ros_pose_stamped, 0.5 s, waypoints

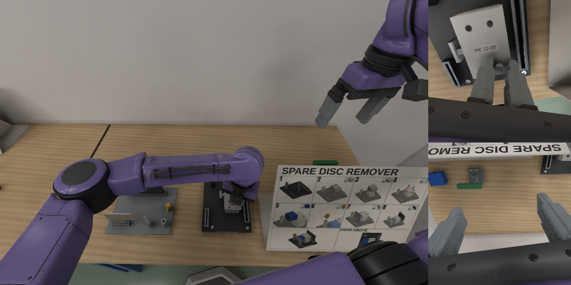R 353 -383 383, 0 0 -100, 10 99 0, 94. L 335 -150 97, 0 0 -100, -60 -80 0, 18. Base. Camera 125 -19 658, 63 -16 -76, -24 -97 0
right_pose: {position: {x: 0.3528, y: -0.3829, z: 0.3827}, orientation: {x: 0.052, y: 0.999, z: 0.000, w: 0.002}}
right_gripper: {position: 0.0940}
left_pose: {position: {x: 0.3346, y: -0.1495, z: 0.0971}, orientation: {x: -0.949, y: 0.315, z: -0.001, w: 0.000}}
left_gripper: {position: 0.0181}
base: {forward: 0.0000, left: 0.0000, turn_left: 0.000}

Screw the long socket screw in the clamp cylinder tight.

right_pose: {position: {x: 0.3530, y: -0.3830, z: 0.3827}, orientation: {x: 0.052, y: 0.999, z: 0.000, w: 0.002}}
left_pose: {position: {x: 0.3350, y: -0.1501, z: 0.0975}, orientation: {x: -0.975, y: -0.222, z: 0.000, w: 0.001}}
